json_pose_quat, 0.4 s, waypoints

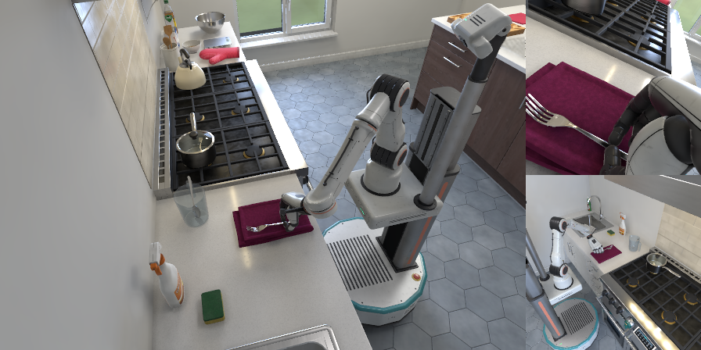R 539 140 943, 25 0 -97, 1 -100 0, 0, tips 24 53 155, 26 76 157, 9 62 96, -14 59 86, -31 57 77. Camera 734 908 1962, -12 -72 -69, -97 22 -6
{"arm": {"position": [0.539, 0.140, 0.943], "rotation": [0.000, -0.992, -0.003, -0.128], "gripper": 0.000, "thumb": [0.024, 0.053, 0.155], "index": [0.026, 0.076, 0.157], "middle": [0.009, 0.062, 0.096], "ring": [-0.014, 0.059, 0.086], "little": [-0.031, 0.057, 0.077]}}

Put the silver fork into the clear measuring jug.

{"arm": {"position": [0.539, 0.140, 0.983], "thumb": [0.025, 0.059, 0.153], "index": [0.027, 0.070, 0.155], "middle": [0.009, 0.062, 0.095], "ring": [-0.014, 0.059, 0.085], "little": [-0.030, 0.058, 0.076]}}
